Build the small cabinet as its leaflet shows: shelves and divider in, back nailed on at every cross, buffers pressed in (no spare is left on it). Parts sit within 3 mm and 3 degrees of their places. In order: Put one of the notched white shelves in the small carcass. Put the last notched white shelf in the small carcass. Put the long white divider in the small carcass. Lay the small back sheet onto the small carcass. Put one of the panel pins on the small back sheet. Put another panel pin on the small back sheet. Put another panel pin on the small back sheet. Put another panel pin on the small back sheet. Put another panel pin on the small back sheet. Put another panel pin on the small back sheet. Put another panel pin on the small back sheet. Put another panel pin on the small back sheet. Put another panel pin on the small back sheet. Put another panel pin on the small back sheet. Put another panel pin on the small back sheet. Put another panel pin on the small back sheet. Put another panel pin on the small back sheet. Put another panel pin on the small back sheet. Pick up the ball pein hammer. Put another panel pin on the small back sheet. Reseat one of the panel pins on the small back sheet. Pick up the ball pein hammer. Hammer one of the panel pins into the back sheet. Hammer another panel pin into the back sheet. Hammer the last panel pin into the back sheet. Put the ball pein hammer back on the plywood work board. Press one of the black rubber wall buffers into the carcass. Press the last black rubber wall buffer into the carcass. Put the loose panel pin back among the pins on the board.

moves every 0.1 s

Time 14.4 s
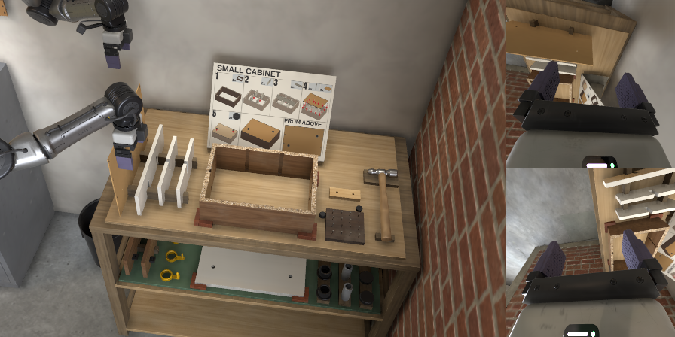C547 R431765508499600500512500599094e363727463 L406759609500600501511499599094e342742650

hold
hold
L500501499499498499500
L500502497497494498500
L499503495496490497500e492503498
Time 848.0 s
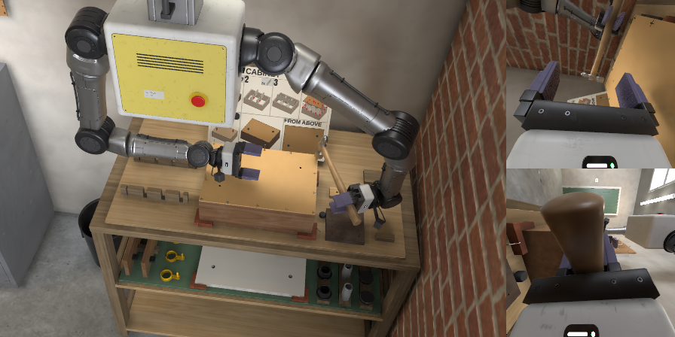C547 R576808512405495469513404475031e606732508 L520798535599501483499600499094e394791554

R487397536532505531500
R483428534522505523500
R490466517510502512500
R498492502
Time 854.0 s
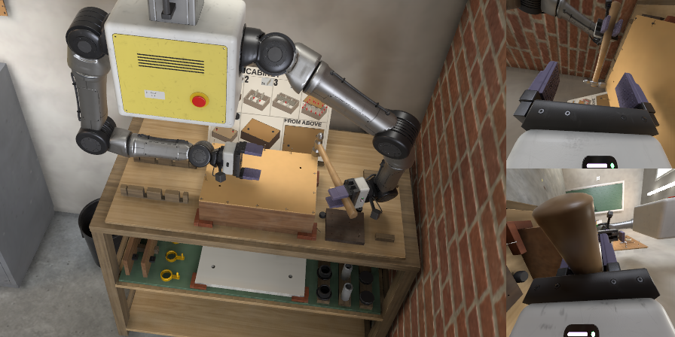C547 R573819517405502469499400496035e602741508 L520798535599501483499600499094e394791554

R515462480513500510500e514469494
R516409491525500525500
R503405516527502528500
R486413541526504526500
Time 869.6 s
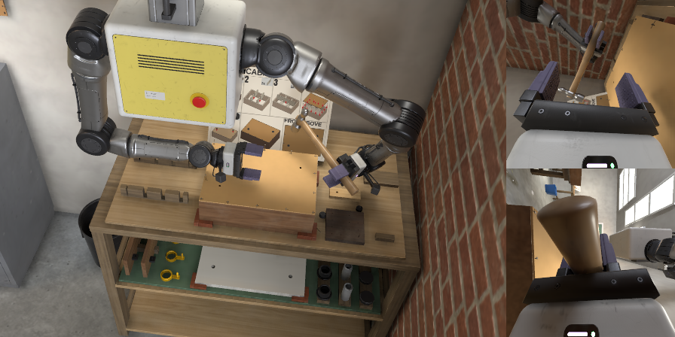C547 R572806524421493438518402488030e606737515 L520798535599501483499600499094e394792554

R515548487496500481500
R520451488512500518500
R506387504520501541500
R481375530524505548500
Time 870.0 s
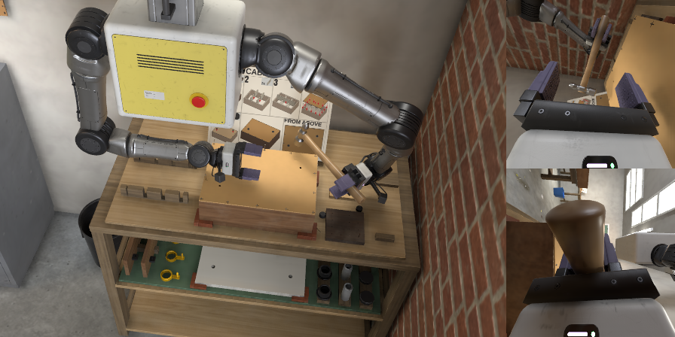C547 R576800521422491438527406479030e609730515 L520798535599501483499600499094e394792554

R471410534518506536500
R482458519508503518500
R495490502
hold
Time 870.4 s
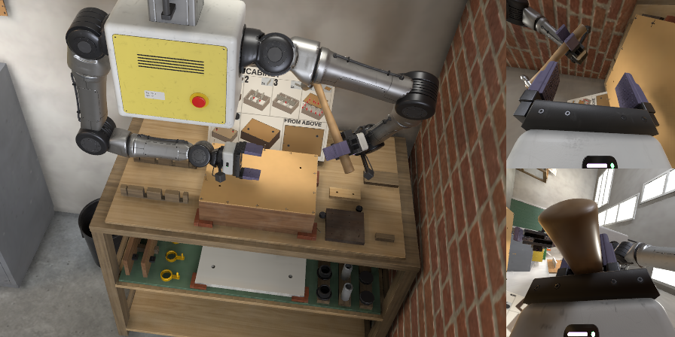C547 R569777530424475440553423464030e614716522 L520798535599501483499600499094e394792554

R500501501
R503533496497498488500
R507579485488494470500e480558475
R509613480480495456500
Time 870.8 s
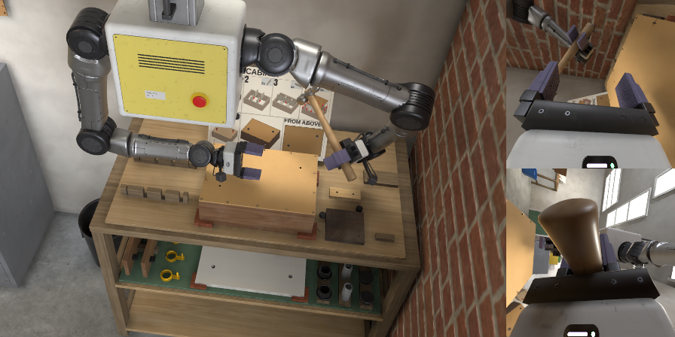C547 R571791528422484439538411475030e610727517 L521798535599501483499600499094e394792554

R510624482479498451500
R514569487492499473500
R520470488511499512500
R511397499521501538500
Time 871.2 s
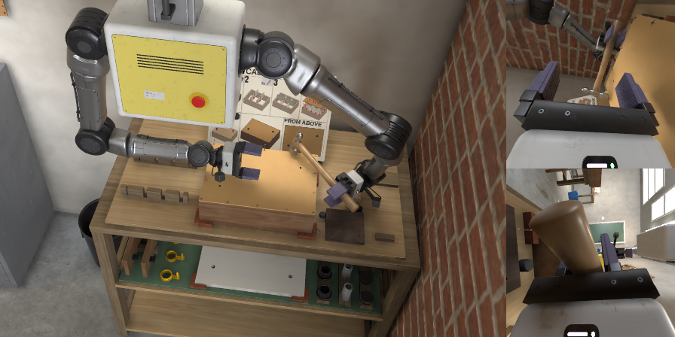C547 R575815521422500438510401487031e604741515 L520798536599501484499600499094e394792554

R486375522524505548500
R471402533520506541500
R478451521510503522500
R493486505
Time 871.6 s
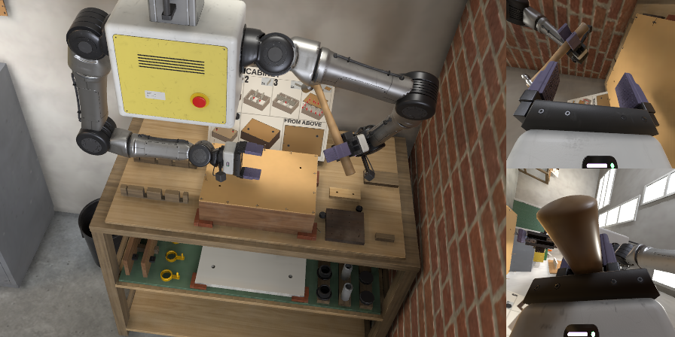C547 R569777530424477439553424463030e614715522 L520798536599501484499600500094e394792554

R500498499
hold
R500500501503500501500
R500507499501500498500
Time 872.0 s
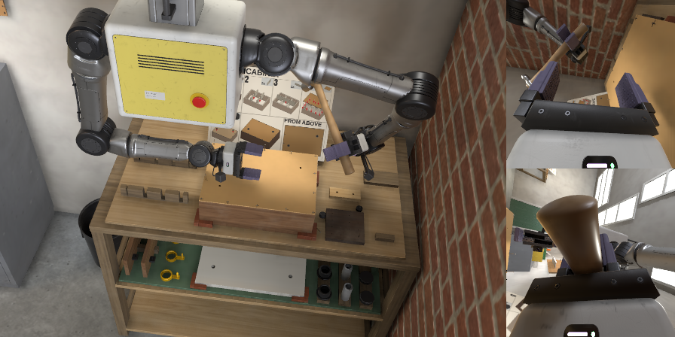C547 R569777530424476440553424464030e614716522 L520798535599501483499600499094e394792554

R504546492494497482500e488536480
R508589486485495465500
R509616482479496454500
R510617483481499454500
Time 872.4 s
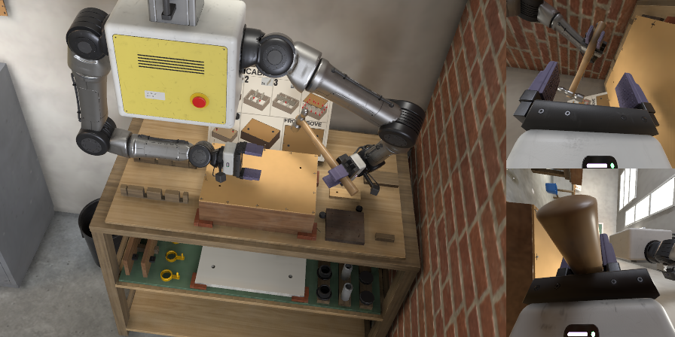C547 R571801526422490439526405482030e606738514 L521798535599501483499600499094e394792554

R515541486497500484500
R518443487514499521500
R503383506521501542500
R478375530524505548500
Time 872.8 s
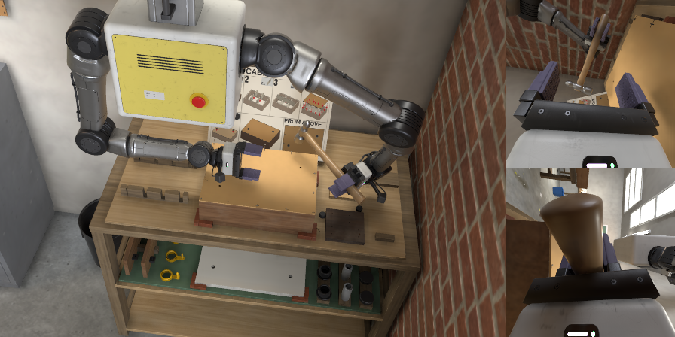C547 R576805520422495438522404481032e609728515 L520798535599501483499600499094e394792554

R471414533517505535500
R483461517507502517500
hold
hold
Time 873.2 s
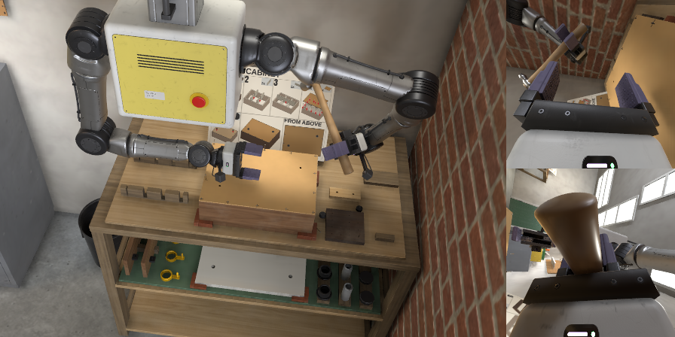C547 R568776529424476439554424463030e614715522 L520798535599501483499600499094e394792554

hold
hold
R505547493494497482500
R509595486484494463500
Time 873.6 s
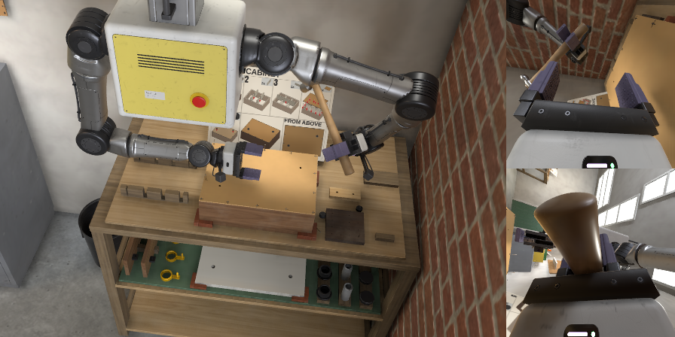C547 R568777529424476439553423464030e613719520 L520798535599501483499600499094e394792554

R508622481478496453500e464588477
R508619482481499454500
R514548484496500482500
R520450486513500519500
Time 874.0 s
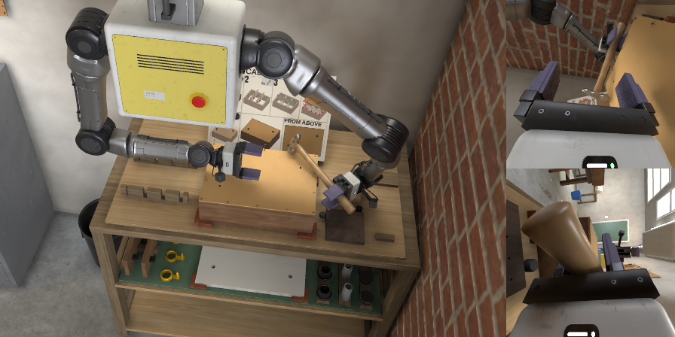C547 R572822522421504439502401490035e601747514 L520798535599501484499600499094e394792554

R507388503521501541500
R480376528524504549500
R470412533517505537500
R481459518507503518500
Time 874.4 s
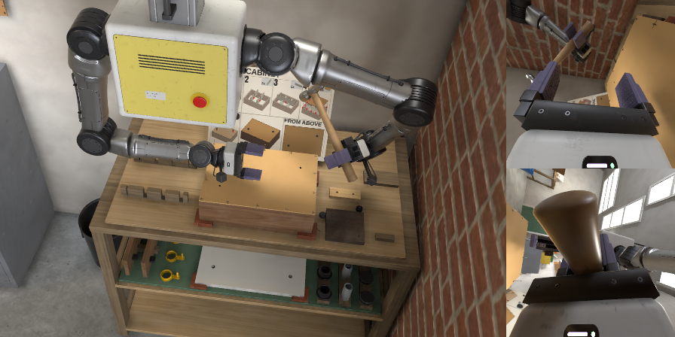C547 R569780528424479438551423463030e614717520 L521798536599501484499600499094e394792554

hold
hold
R509547491493497482500
R515595481485494463500
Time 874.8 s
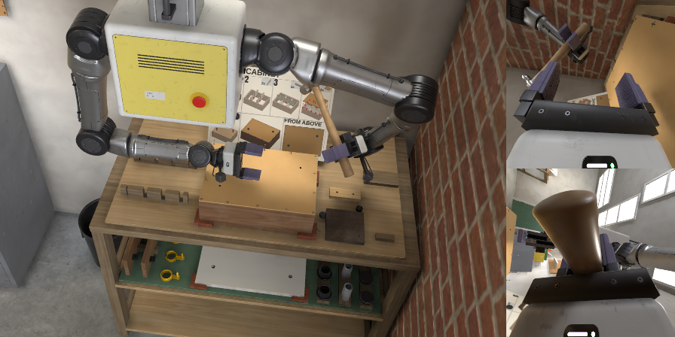C547 R568778529424476440553423464030e612720519 L520798535599501483499600499094e394792554

R513621476478496453500
R511618482481498454500e461577496
R515548489496500482500
R519451490513500519500
